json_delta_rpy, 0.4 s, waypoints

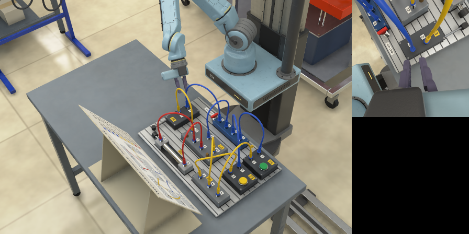R 441 86 115, 20 59 -78, 95 -32 0, 18. Base. Camera 1201 1160 1398, -37 -56 -74, -80 60 -5

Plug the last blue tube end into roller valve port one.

{"arm": {"position": {"x": -0.8, "y": -87.9, "z": 71.6}, "rotation": {"roll": -12.1, "pitch": 4.5, "yaw": -4.6}}}
